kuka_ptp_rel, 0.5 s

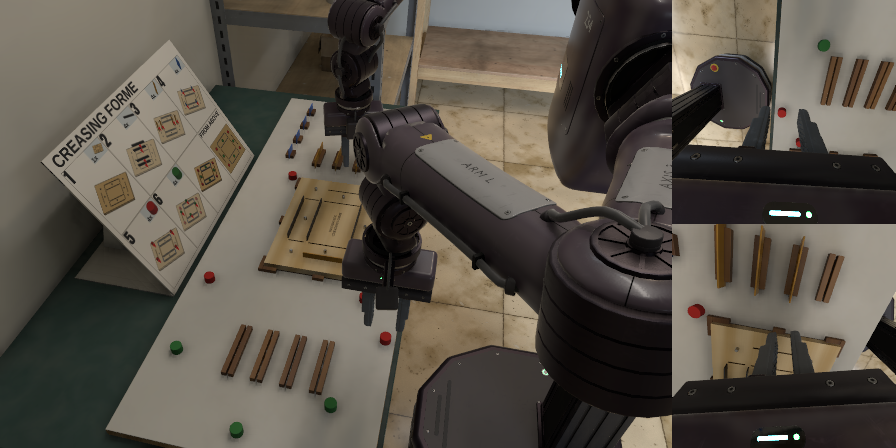R joints 96 35 -113 101 -70 1 49, 463 -145 80, 0 0 -100, -96 -28 0, 15. L joints 117 72 -124 134 -78 -1 59, 334 278 136, 0 0 -100, 100 0 0, 32. Torso joints 782. Base. Camera 295 738 733, 16 -72 -68, -98 -22 0

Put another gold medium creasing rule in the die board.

R: PTP_REL {A1 -1.93, A2 9.74, A3 -0.67, A4 0.50, A5 1.03, A6 -2.53, A7 5.06}
L: PTP_REL {A1 -0.01, A2 0.01, A3 -0.01, A4 -0.06, A5 0.02, A6 0.01, A7 -0.07}
